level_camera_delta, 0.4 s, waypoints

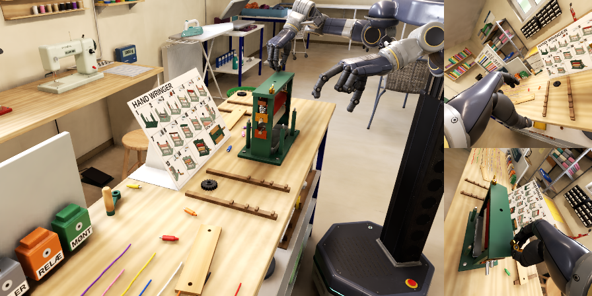R 215 332 1293, -5 100 -5, -81 -7 -59, 9, tips 15 34 124, 24 58 125, 6 57 125, -10 43 56, -22 41 51. L 275 284 792, -41 91 -4, 90 42 10, 86, tips 15 4 124, 24 -97 125, 6 -98 126, -10 -40 66, -21 -39 59. Base. Camera 600, 0 47 88, 100 0 0

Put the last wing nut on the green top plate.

R500501499500500500510t500494500i500506500m500506500r500500500l500500500 L500500500500500500499t500501500i500500500m500500500r500500500l500500500 B500500500
